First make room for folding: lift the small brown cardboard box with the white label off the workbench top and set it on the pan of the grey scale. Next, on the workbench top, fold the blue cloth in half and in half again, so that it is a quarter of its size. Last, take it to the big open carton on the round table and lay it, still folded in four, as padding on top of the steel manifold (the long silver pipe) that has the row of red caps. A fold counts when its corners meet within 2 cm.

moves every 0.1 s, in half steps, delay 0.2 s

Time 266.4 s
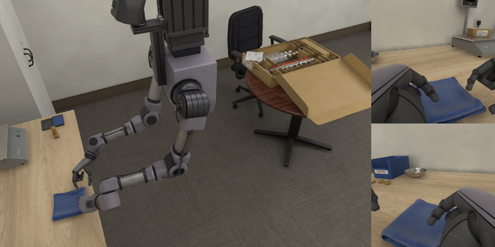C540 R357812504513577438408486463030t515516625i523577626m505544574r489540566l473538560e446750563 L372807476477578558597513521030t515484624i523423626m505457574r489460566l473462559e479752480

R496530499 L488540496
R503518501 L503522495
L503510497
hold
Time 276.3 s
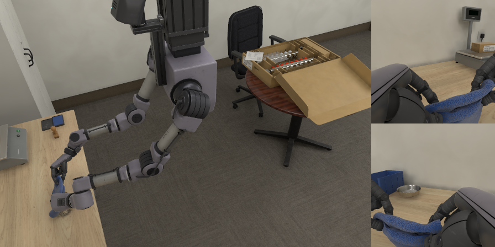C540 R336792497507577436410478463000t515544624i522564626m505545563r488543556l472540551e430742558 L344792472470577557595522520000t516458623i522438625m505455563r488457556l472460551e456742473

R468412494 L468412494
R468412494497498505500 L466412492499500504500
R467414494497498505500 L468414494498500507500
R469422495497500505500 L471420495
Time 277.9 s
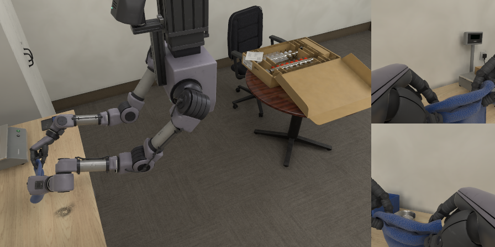C540 R324761494502576435412470463000t515544624i522564626m505545563r488543556l472540551e422736555 L332761469465575555594529520000t516458623i522438625m505455563r488457556l472460551e448736474

hold
hold
hold
hold
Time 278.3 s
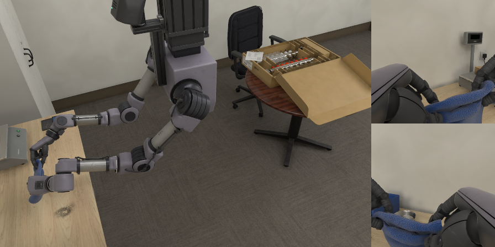C540 R324761494502576435412470463000t515544624i522564626m505545563r488543556l472540551e422736555 L332761469465575555594529520000t516458623i522438625m505455563r488457556l472460551e448736474

hold
hold
hold
hold
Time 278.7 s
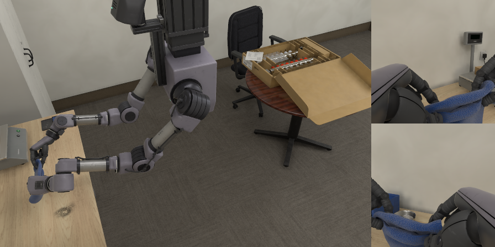C540 R324761494502576435412470463000t515544624i522564626m505545563r488543556l472540551e422736555 L332761469465575555594529520000t516458623i522438625m505455563r488457556l472460551e448736474

hold
hold
hold
hold
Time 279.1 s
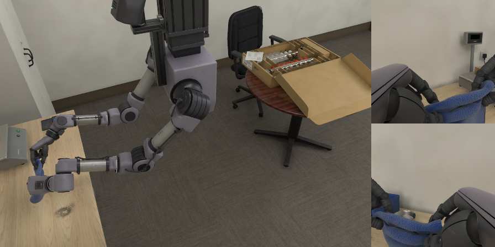C540 R324761494502576435412470463000t515544624i522564626m505545563r488543556l472540551e422736555 L332761469465575555594529520000t516458623i522438625m505455563r488457556l472460551e448736474

hold
hold
hold
hold
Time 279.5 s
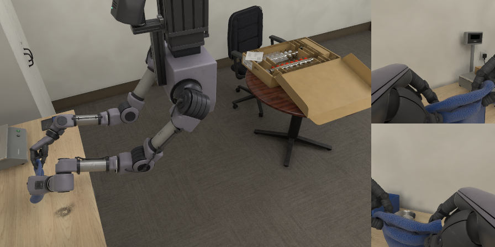C540 R324761494502576435412470463000t515544624i522564626m505545563r488543556l472540551e422736555 L332761469465575555594529520000t516458623i522438625m505455563r488457556l472460551e448736474

hold
hold
hold
hold
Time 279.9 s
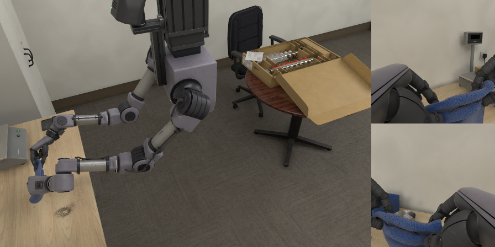C540 R324761494502576435412470463000t515544624i522564626m505545563r488543556l472540551e422736555 L332761469465575555594529520000t516458623i522438625m505455563r488457556l472460551e448736474

hold
B498500503
B495499508
B491498515
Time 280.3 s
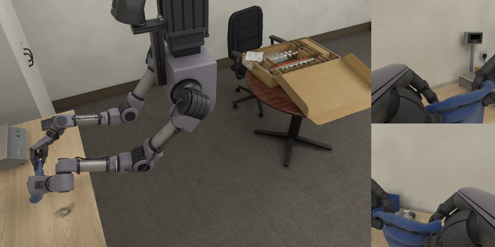C540 R324761494502576435412470463000t515544624i522564626m505545563r488543556l472540551e422736555 L332761469465575555593529520000t516458623i522438625m505455563r488457556l472460551e448736474

B486497522
B481496530
B477495537
B473494542
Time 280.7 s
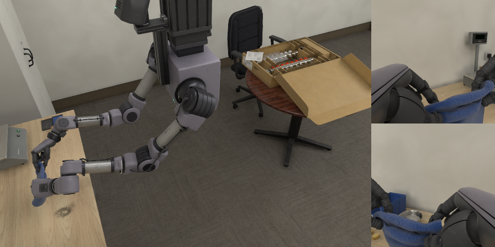C540 R329761488505576435414470459000t515544624i522564626m505545563r488543556l472540551e424736554 L339761463462575554592530524000t516457623i522438625m505455563r488457556l472460551e453736474

B470494548
B466493554
B462491561
B459490566
